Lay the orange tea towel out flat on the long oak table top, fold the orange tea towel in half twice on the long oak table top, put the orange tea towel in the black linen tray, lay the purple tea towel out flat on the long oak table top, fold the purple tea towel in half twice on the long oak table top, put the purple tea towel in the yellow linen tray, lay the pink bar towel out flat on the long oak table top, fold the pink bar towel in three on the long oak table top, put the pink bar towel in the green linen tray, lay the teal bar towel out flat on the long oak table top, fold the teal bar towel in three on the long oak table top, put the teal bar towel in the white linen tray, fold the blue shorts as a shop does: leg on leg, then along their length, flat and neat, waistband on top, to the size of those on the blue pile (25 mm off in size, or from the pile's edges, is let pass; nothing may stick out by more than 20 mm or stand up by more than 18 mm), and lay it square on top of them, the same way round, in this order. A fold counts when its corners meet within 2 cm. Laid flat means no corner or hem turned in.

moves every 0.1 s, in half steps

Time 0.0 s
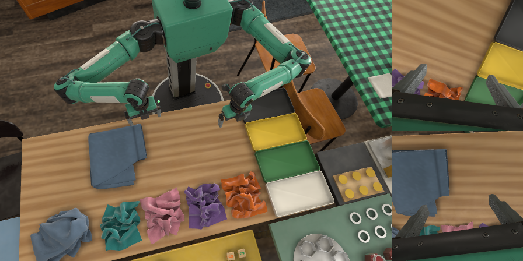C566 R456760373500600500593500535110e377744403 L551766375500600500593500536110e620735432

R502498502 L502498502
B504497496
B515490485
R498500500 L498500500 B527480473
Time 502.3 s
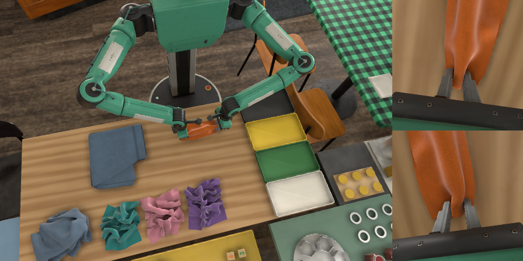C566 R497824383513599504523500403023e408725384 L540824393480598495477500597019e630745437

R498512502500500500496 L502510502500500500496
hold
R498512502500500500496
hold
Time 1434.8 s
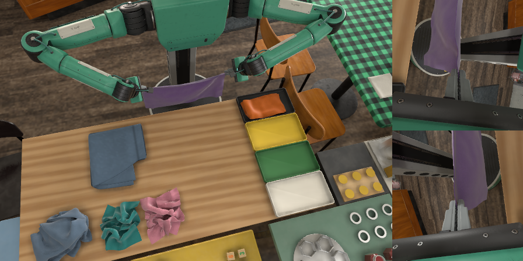C566 R449778424524579557520553418002e353713431 L549778449452578539481447583002e654709470

hold
hold
hold
hold
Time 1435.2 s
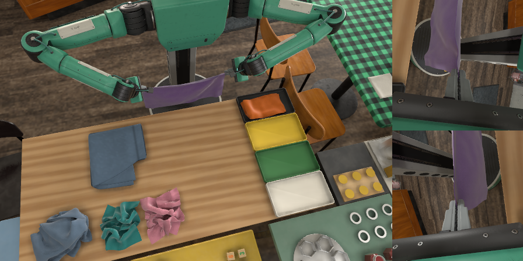C566 R449778424524579557520553418002e353713431 L549778449452578539481447583002e654709470

hold
hold
hold
hold
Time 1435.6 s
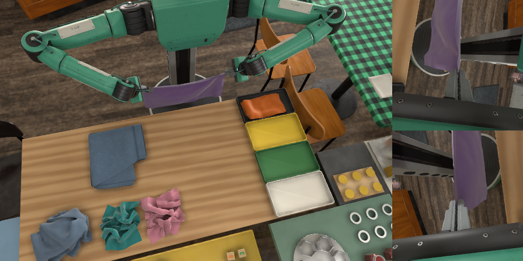C566 R449778424524579557520553418002e353713431 L549778449452578539481447583002e654709470

hold
hold
R505510486500498502500 L505512486500502498500
R509524471500498504500 L509524471503504494500
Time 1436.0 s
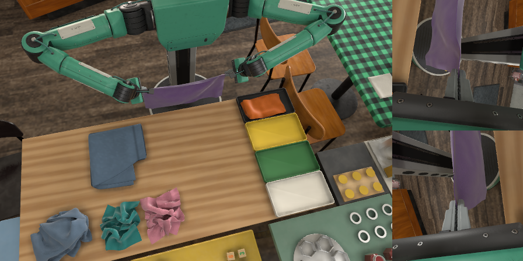C566 R450779423523579557520553418002e354713430 L550779447453579540481447583002e654710470

R510530461499496506500 L512528463503504494500
R508530461499496506500 L512528463503504494500
R510528465499496506500 L511526465503504494500
R510528465499496506500 L509526467503504494500
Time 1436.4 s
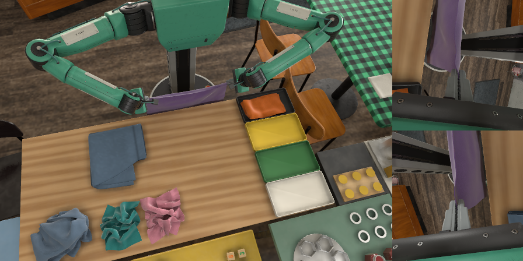C566 R452786414518580558520555419002e361712420 L552786438458580543481445582002e651712462

R510528465497496506500 L510526465501504494500
R508528465497498506500 L510528465501502494500
R508526465500498504500 L512526463502502496500e483506470
R510522463 L512524463e486506475
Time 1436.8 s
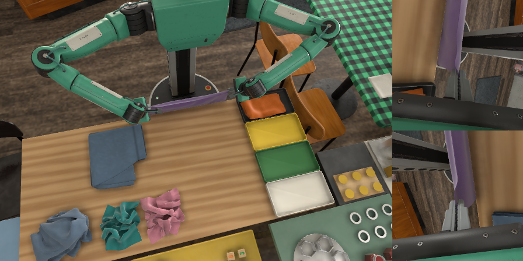C566 R453792405514580558520555419002e367712412 L554792430461580545481445581002e647713456

R510522463502500500500 L510522461e488512479
R510522463 L510524461500500500500e488514479
R510522465 L512524463502500500500e486518479
R510520463500500500500e531504471 L510520463e486514479
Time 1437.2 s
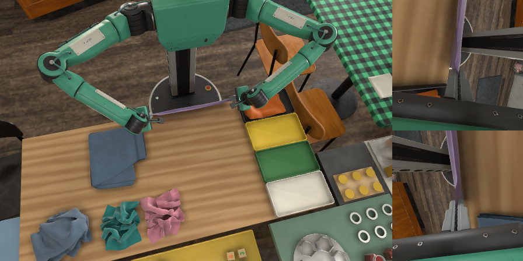C566 R455797397514580559520556419002e373713406 L557797421461580546481444581002e645716451

R510522463502500502500 L510522463502498500500e486516479
R510520461 L510520461e484514476
R510522463502500500500 L510522463502500500500e482516476
R510520461 L512520461
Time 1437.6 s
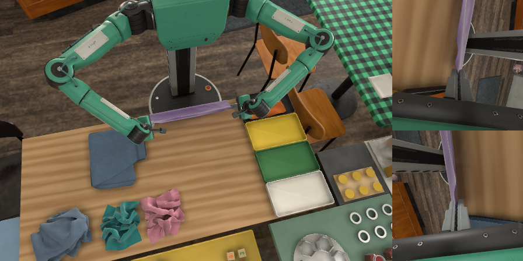C566 R458803388514579560519558421002e380714400 L559802413460579547481443580002e641719447

R510518459502500500500 L512520461502500500500
R512512457 L512514459
R512514459502500502500 L510516459502500500500
R512516459 L510516459502500500500
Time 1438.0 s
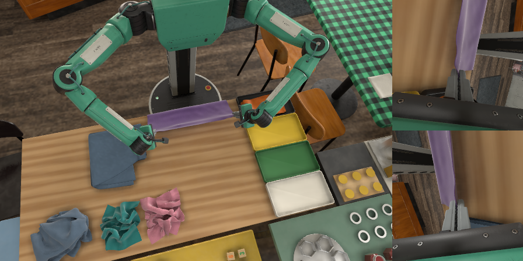C566 R460806379513578562519559422002e386718395 L561806403460578549481441579002e638723442

R512516457502500500500 L510514461502500502500
R510516457502500500500 L512512459502500502500
R510516457502500500500 L512514457502500500500
R510516457502500500500e547514476 L510516457502500500500e467514469
